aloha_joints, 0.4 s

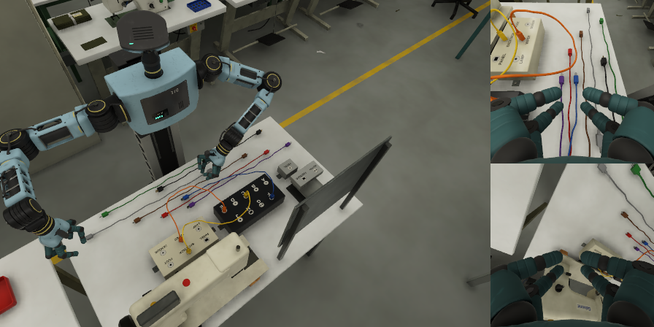R joints 94 101 -83 98 100 -89 -127, 389 -521 297, 21 15 -97, -57 82 0, 20, tips 19 -19 109, 19 18 108, -19 21 131, -19 -21 131. L joints 59 58 -91 128 -99 36 -119, 322 13 145, -1 -73 -68, -100 1 0, 24, tips 19 20 109, 19 -20 109, -19 -21 131, -19 21 131. Torso joints 764. Base. Camera 959 -329 1306, -41 38 -83, 61 79 6
[1.032, 1.005, -1.587, 2.241, -1.723, 0.628, -2.080, 0.21, 0.019, 0.020, 0.109, 0.019, -0.020, 0.109, -0.019, -0.021, 0.131, -0.019, 0.021, 0.131, 1.632, 1.769, -1.446, 1.719, 1.746, -1.545, -2.216, 0.18, 0.019, -0.019, 0.109, 0.019, 0.018, 0.108, -0.019, 0.021, 0.131, -0.019, -0.021, 0.131, 0.764, 0.000, 0.000, 0.000]

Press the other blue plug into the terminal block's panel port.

[0.808, 0.822, -1.654, 1.983, -1.562, 0.308, -2.457, 0.21, 0.019, 0.020, 0.109, 0.019, -0.020, 0.109, -0.019, -0.021, 0.131, -0.019, 0.021, 0.130, 1.635, 1.767, -1.441, 1.717, 1.746, -1.552, -2.214, 0.19, 0.019, -0.019, 0.109, 0.019, 0.018, 0.109, -0.019, 0.021, 0.131, -0.019, -0.021, 0.131, 0.762, 0.000, 0.000, 0.000]
